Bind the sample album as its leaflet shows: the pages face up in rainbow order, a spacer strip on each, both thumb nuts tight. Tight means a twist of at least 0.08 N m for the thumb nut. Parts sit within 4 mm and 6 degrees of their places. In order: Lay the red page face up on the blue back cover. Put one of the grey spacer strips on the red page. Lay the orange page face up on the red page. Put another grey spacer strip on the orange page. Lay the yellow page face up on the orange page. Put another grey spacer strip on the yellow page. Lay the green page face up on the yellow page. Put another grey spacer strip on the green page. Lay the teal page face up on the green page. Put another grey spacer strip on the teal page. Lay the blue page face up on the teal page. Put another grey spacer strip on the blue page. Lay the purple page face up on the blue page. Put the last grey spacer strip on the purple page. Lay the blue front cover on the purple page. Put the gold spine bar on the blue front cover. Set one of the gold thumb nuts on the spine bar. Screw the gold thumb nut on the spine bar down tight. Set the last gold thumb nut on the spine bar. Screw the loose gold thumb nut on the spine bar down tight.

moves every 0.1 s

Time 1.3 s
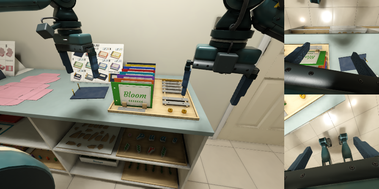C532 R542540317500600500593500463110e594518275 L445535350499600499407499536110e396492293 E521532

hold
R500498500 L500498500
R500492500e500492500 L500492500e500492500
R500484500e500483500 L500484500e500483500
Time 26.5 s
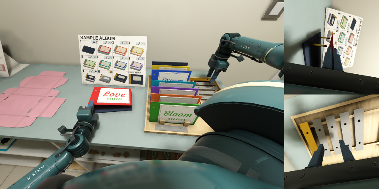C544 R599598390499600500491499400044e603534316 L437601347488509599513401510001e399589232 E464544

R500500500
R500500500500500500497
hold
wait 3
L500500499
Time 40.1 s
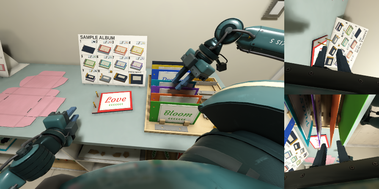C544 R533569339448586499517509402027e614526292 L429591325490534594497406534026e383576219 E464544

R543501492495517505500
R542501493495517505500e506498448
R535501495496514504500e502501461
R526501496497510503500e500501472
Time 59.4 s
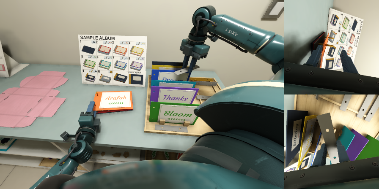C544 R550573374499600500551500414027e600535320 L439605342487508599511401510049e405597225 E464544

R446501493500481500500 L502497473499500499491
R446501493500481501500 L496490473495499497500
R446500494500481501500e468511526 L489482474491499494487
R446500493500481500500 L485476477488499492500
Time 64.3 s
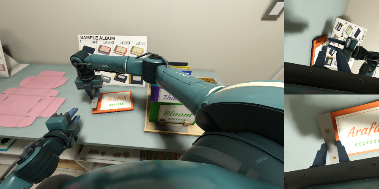C544 R435607361499600499599501513027e508550339 L431591324488533594496406533026e388584217 E464544

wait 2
R500507500
R500514500
R500518500
R500516500500500499514
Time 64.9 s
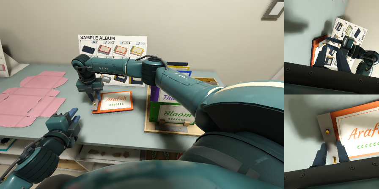C544 R435612361499600499599501513027e508552339 L431591324488533594496406533026e388584217 E464544

R500510500500500499509
hold
hold
R500497500
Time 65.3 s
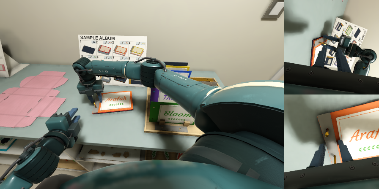C544 R435614361500600499599500513036e507553338 L431591324488533594496406533026e388584217 E464544

R500486501
R501472501500501501500
R511463502499505502500 L500500500
R524461505497510503500
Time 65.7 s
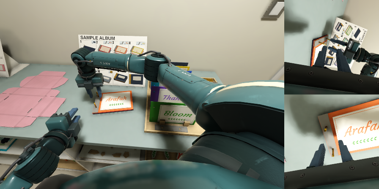C544 R438602362498600498600502508036e510549340 L431591324488533594496406533026e388584217 E464544

R535465509496514504500
R541471512495516504500
R543474512494517504500
R543473512494518505500
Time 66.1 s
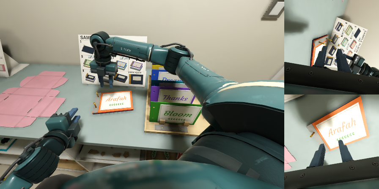C544 R455590366490599493598509485036e529545346 L431591324488533594496406533026e388584217 E464544

R543473511495518505500
R542473510495518505500
R542474511494518505500
R542475513494517505500
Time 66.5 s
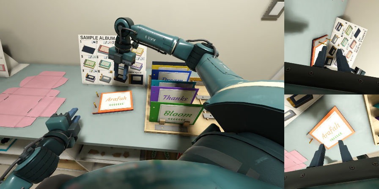C544 R473579371480597489590514458036e549543347 L431591324488533594496406533026e388584217 E464544

R542479513494517504500
R542482513495518504503
R542486513495518505500
R542489513495518505497
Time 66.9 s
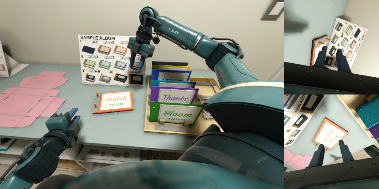C544 R491571376470595489575516436037e566541343 L431591324488533594496406533026e388584217 E464544

R542492513494517505500
R542495512494517505500
R544498513495518505500
R544499513495518504497
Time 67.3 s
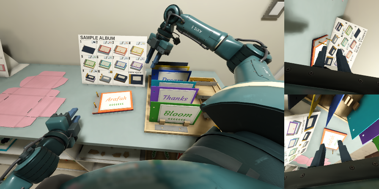C544 R507570380461592490557516420033e581540336 L431591324488533594496406533026e388584217 E464544

R544500514495517505507
R544501514495517505500
R544501514495518505500
R544501514495518505497
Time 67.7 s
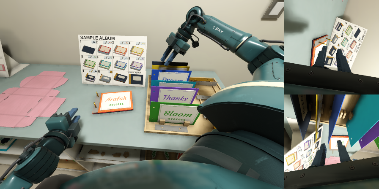C544 R528570387452587495530512406030e592538328 L431591324488533594496406533026e388584217 E464544

R545501514495517505507
R545501514495517504505
R544501514495518504500
R542501512495517504500
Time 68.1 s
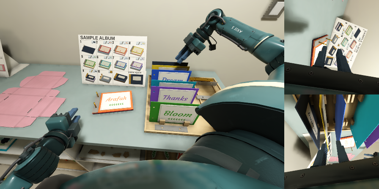C544 R547570392445584502505506400025e599536321 L431591324488533594496406533026e388584217 E464544

R535501510496514504500
R526501508497511503500
R514501504
R505500501500502500500
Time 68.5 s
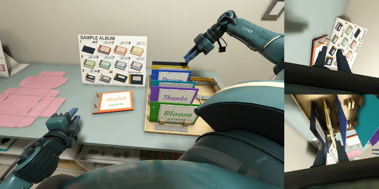C544 R556571395443582506492502400025e601534318 L431591324488533594496406533026e388584217 E464544

hold
hold
hold
hold
R499512500500500500503
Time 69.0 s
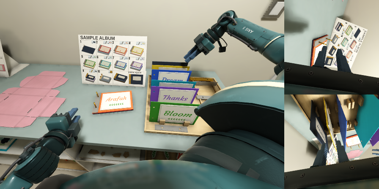C544 R556571395443582507492502400025e602534318 L431591324488533594496406533026e388584217 E464544

R499524500500500500496
R500530500
R501528500
R501521499
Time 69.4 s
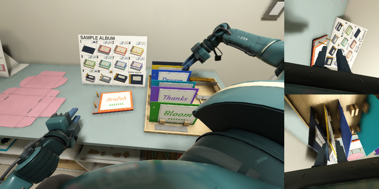C544 R556583394443582507492502400021e602534318 L431591324488533594496406533026e388584217 E464544

R501513499
R501507499
R501504500
hold
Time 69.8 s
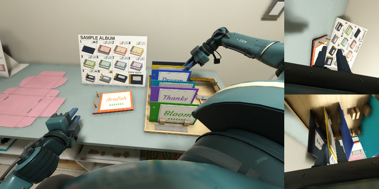C544 R556585394443582507492502400021e602534317 L431591324488533594496406533026e388584217 E464544

hold
R500500500500500500479
hold
hold
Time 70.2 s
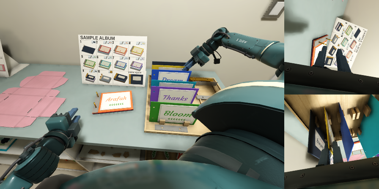C544 R556585394443582507492502400004e602534317 L431591324488533594496406533026e388584217 E464544

hold
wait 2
R500498500
R499486500
R499472500
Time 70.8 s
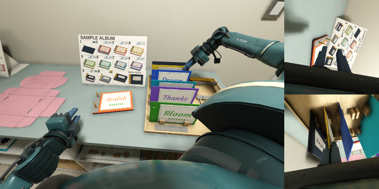C544 R556583394443582506492502400003e602534317 L431591324488533594496406533026e388584217 E464544

R499458499
R498450499
R498446500
R499447501
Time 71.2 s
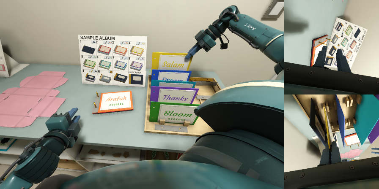C544 R555564394443582507492503400003e601534319 L431591324488533594496406533026e388584217 E464544

R499447501
R497449499498500501500e481500520
R487463495493500501500e479497521 Le500500499
R475481491488500501500
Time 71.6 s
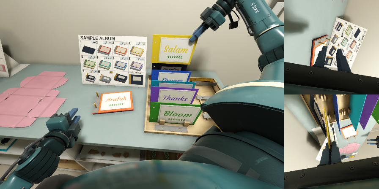C544 R553544393442582503491498400003e594534326 L431591324488533594496406533026e388584217 E464544

R466499489484499501500
R462509488482499501500
R461513487481499501500
R461513486481500502500
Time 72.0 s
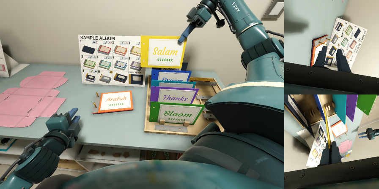C544 R538546388442579483493473404003e586535333 L431591324488533594496406533026e388584217 E464544

R463512487481500502500 L503497503504501500500
R464511488481500502500 L506493507509502500500e504505499
R462512488481499502500 L508490510514503500500e507509497
R461513487481499501500 L510488511517504501500
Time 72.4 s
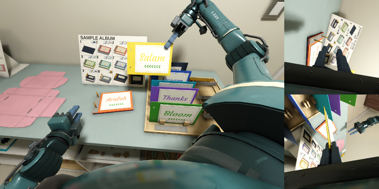C544 R522550383440570461494448415003e577539338 L433589327490522597497402522026e390586216 E464544

R461513487481500501500 L511487510518504501500
R462512488482500502500 L511486510519504501500
R462511488482500502500 L511486511519504500500
R462511488481500501500 L511486511519504500500
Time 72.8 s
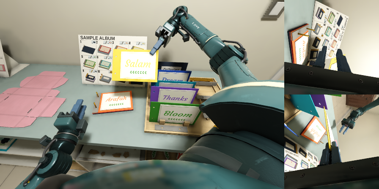C544 R506555377439556444496427432003e568544342 L438583331496495600498400495026e398595214 E464544

R462511488481500501500 L510486510518504501500
R463510489482499502500 L510487509518504501500e533522499
R466508491484499502500 L509489507516504501500e529517502
R472506492487500501500 L508492505512503501500e519510505
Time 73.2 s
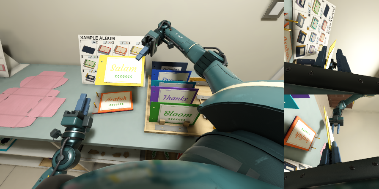C544 R491559373439538431498411454003e556549345 L442578335502471596498404471026e411603214 E464544

R481504494491500501500 L506493503508502501500e506503506
R490502497495500501500e494501501 L504495502506501501500e499499506
R495501499497500500500
R498500499 L501499501
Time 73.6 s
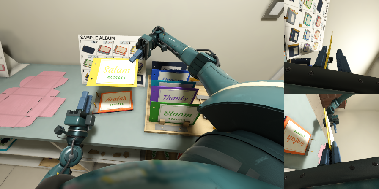C544 R485560371438531427498407462003e553550345 L444576336504462593498407462026e412604216 E464544

hold
hold
hold
L500497510501500499494
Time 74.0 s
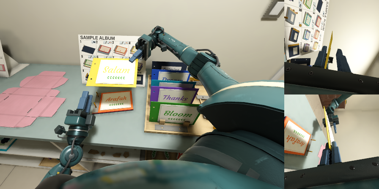C544 R485560371439531427498407463003e553551345 L444576336504462593498407462026e412604217 E464544

L501493520501500499488
L501492525
L501493522
L500495516500501499500
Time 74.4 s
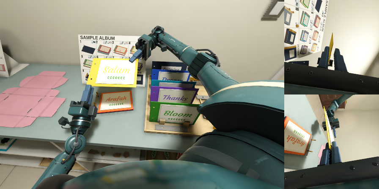C544 R485560371439531427498407463003e553551345 L444573345504461592497408461014e414602225 E464544

L500497510
L500499505500500500500
L500499503500500500503
hold
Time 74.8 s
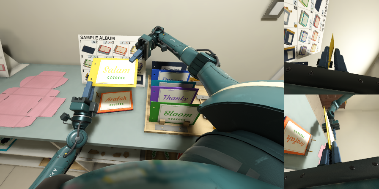C544 R485560371439531427498407463003e553551345 L444572348504461592496408461017e414601228 E464544

L500500500500500500495
hold
L500500500500500500486
hold
